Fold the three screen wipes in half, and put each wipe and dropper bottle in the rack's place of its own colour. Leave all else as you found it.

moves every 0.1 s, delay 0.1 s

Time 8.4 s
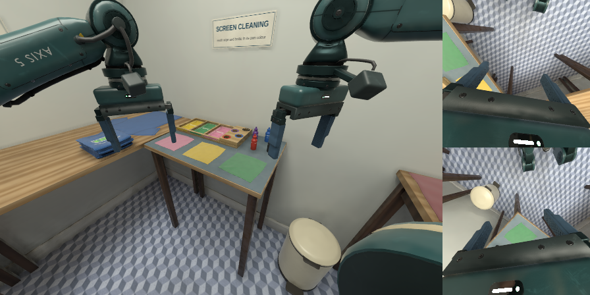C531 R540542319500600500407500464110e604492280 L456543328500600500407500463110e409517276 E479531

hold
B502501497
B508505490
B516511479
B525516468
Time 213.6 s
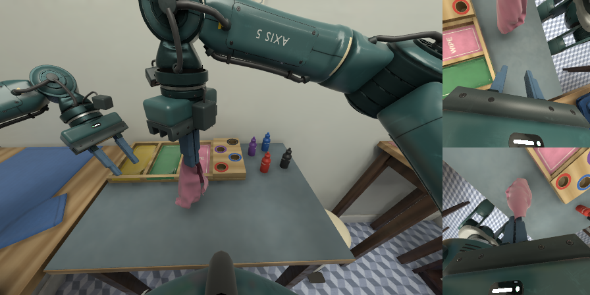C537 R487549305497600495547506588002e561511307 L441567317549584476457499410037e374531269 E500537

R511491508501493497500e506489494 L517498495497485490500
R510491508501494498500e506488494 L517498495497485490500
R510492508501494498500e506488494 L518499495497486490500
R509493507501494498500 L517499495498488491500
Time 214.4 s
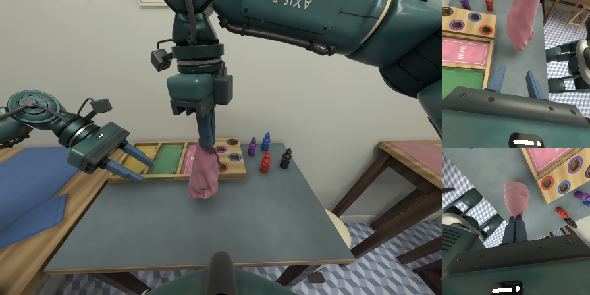C537 R494542311504600498532500595002e565502302 L455566313574567495494499400044e369536258 E500537

Re500497498 L501500500
hold
hold
hold
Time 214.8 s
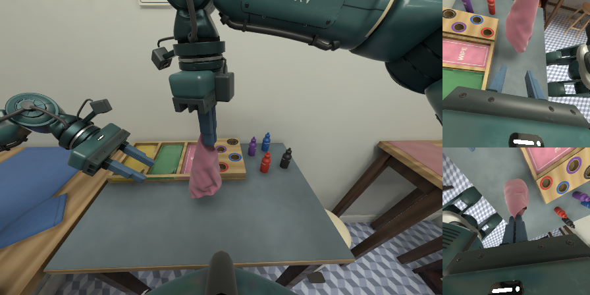C537 R495542311505600498530501595002e565501301 L456565313575566496495499400040e369536257 E500537

hold
hold
hold
hold
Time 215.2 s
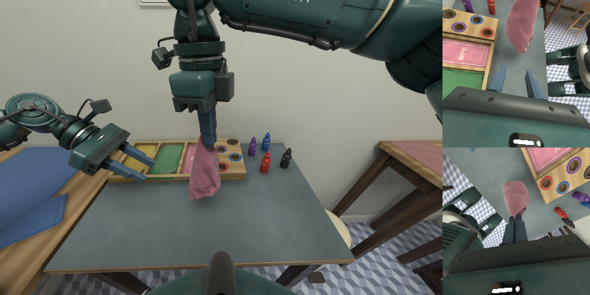C537 R495542311505600498530501595002e565501301 L456565313575566496495499400040e369536257 E500537

hold
hold
hold
hold
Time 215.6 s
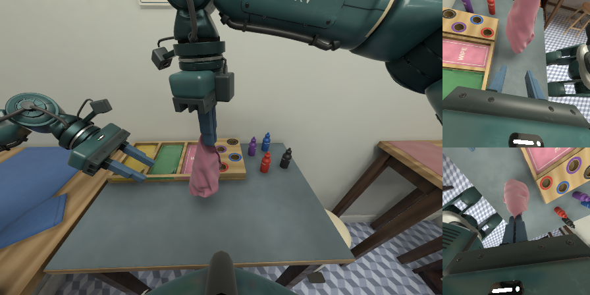C537 R495542311505600498530501595002e565501301 L456565313575566496495499400040e369536257 E500537

hold
hold
hold
hold
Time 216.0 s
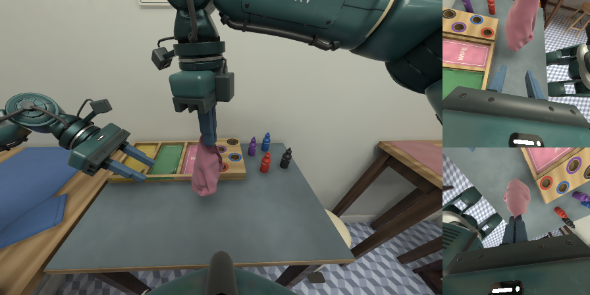C537 R495542311505600498530501595002e565501301 L456565313575566496495499400040e369536257 E500537

hold
hold
hold
hold
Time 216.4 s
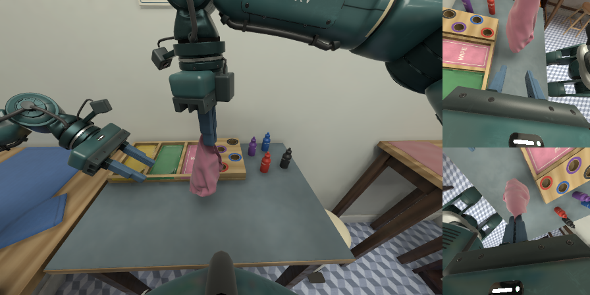C537 R495542311505600498530501595002e565501301 L456565313575566496495499400040e369536257 E500537

hold
hold
hold
hold
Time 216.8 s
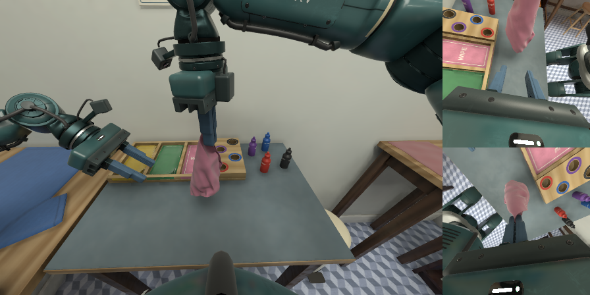C537 R495542311505600498530501595002e565501301 L456565313575566496495499400040e369536257 E500537

hold
hold
hold
hold
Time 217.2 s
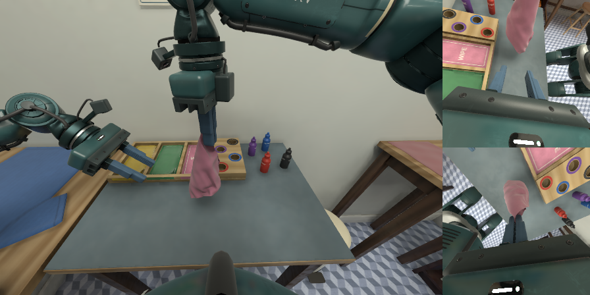C537 R495542311505600498530501595002e565501301 L456565313575566496495499400040e369536257 E500537

hold
hold
hold
hold
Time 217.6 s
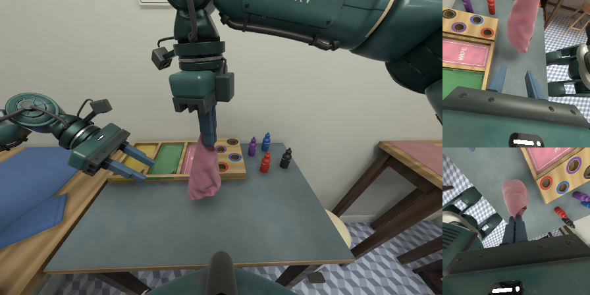C537 R495542311505600498530501595002e565501301 L456565313575566496495499400040e369536257 E500537

hold
hold
hold
hold
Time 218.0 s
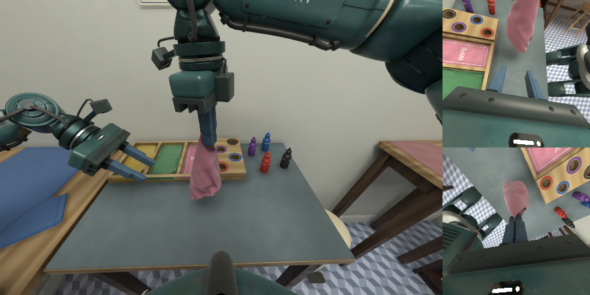C537 R495542311505600498530501595002e565501301 L456565313575566496495499400040e369536257 E500537

hold
hold
hold
hold
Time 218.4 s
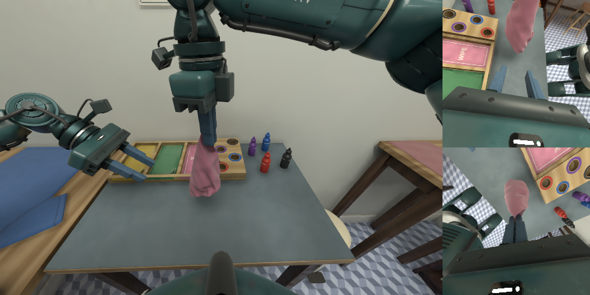C537 R495542311505600498530501595002e565501301 L456565313575566496495499400040e369536257 E500537

hold
hold
hold
hold
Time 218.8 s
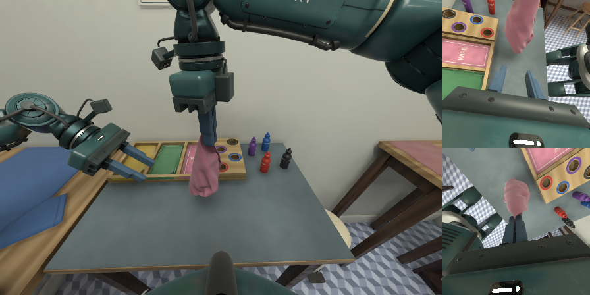C537 R495542311505600498530501595002e565501301 L456565313575566496495499400040e369536257 E500537

hold
hold
hold
hold
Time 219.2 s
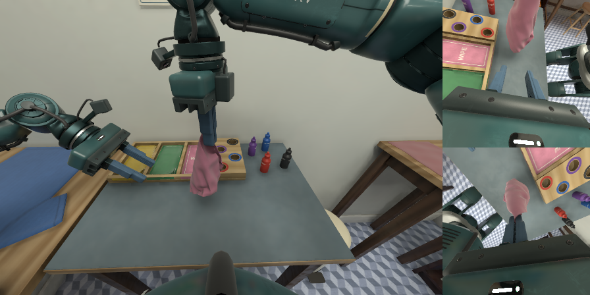C537 R495542311505600498530501595002e565501301 L456565313575566496495499400040e369536257 E500537

R500500500500495500500
R499500500500490500500
R499500500499484500500e500501501
R500500500499478501500e501496498
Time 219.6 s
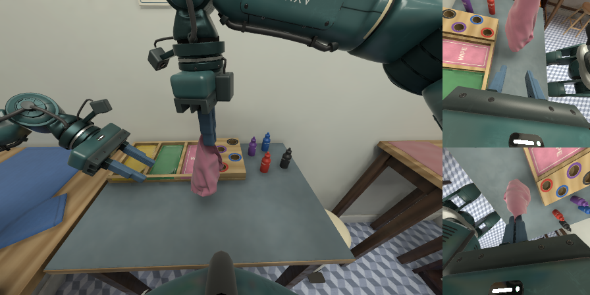C537 R495542311505600498521501598002e565501302 L456565313575566496495499400040e369536257 E500537

R500500499499471501500
R500499499499467501500e500502501
R500500500498463501500e500498499
R500500500498461501500
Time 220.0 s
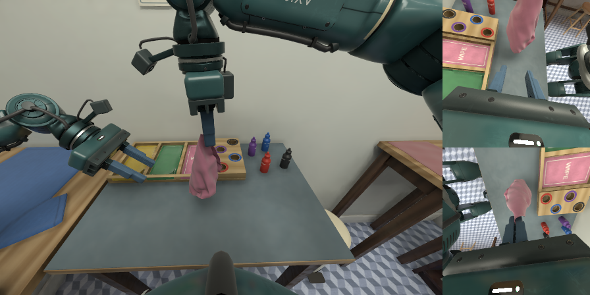C537 R495542311504600498477503597002e565501302 L456566313575566496495499400040e369536257 E500537

R500500500498460501500e500498499
R500500500498459500500e499499499
R500499500498459500500
R500501500498459501500e500501501
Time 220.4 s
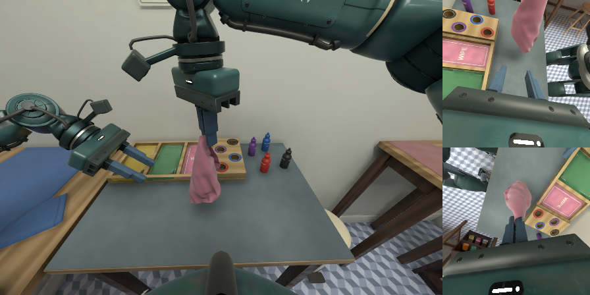C537 R495542311505600498427505568002e565500301 L456566313575566496495499400040e369536257 E500537

R500501500498459501500e501499500
R500500500498460501500e501498499
R500500500498462501500e500498499
R500500500498464501500
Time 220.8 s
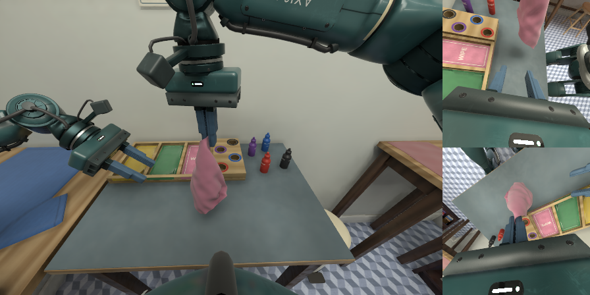C537 R495542311505600498401505515002e565501302 L456566313575566496495499400040e369536257 E500537

R500500500498469500500e499502501
R500500500499474500500e500496497
R500499500499481500500
R500499500499487500500
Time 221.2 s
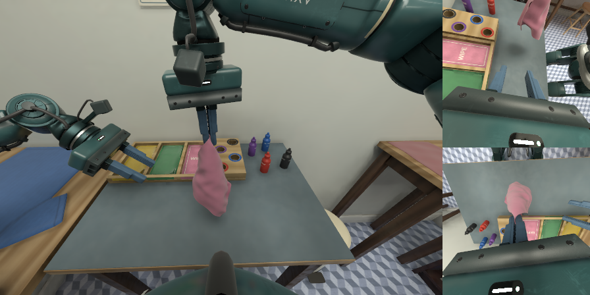C537 R495542311505600498404504473002e565501302 L456566313575566496495499400040e369536257 E500537

R500500501500493500500
R500500500
hold
hold
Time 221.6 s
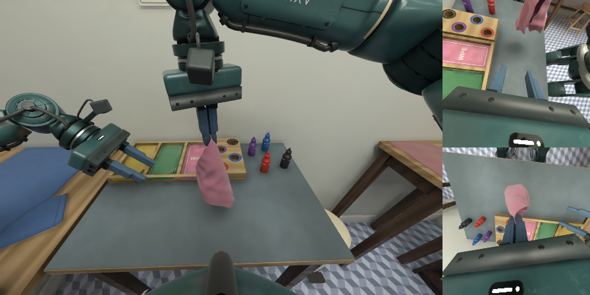C537 R495542311505600498407504464002e565501302 L456566313575566496495499400040e369536257 E500537

hold
hold
hold
hold
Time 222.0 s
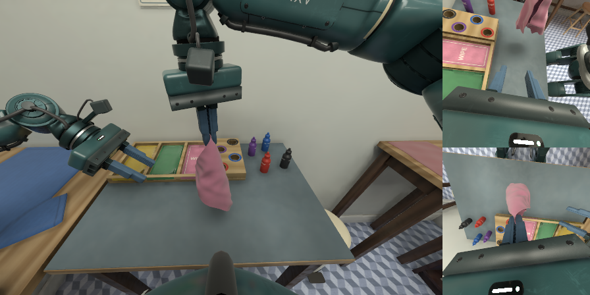C537 R495542311505600498407504465002e565501302 L456566313575566496495499400040e369536257 E500537

hold
hold
hold
hold
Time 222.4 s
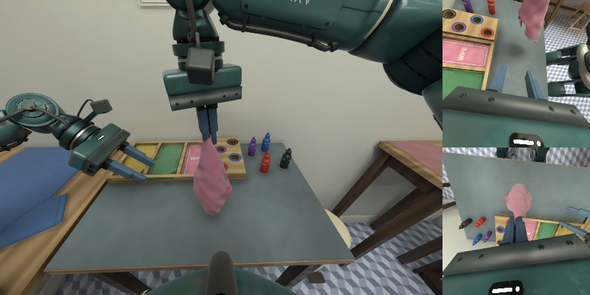C537 R495542311505600498407504465002e565501302 L456566313575566496495499400040e369536257 E500537

hold
hold
hold
hold
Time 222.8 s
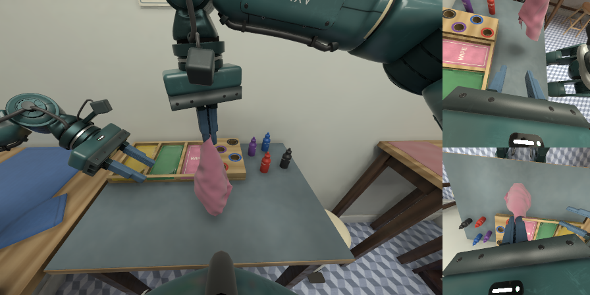C537 R495542311505600498407504465002e565501302 L456566313575566496495499400040e369536257 E500537

hold
hold
hold
hold
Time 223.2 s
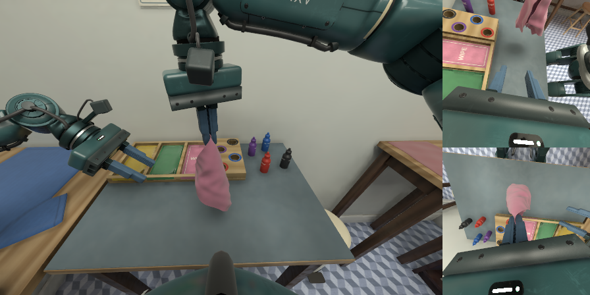C537 R495542311505600498407504465002e565501302 L456566313575566496495499400040e369536257 E500537

hold
hold
hold
hold
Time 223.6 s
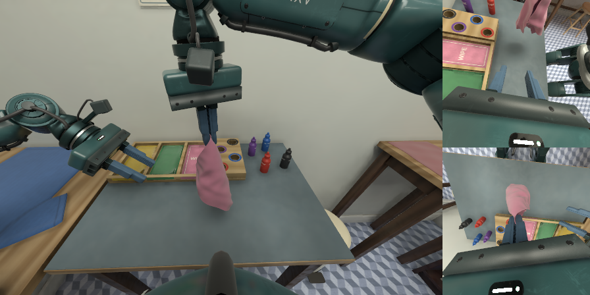C537 R495542311505600498407504465002e565501302 L456566313575566496495499400040e369536257 E500537

hold
hold
hold
hold
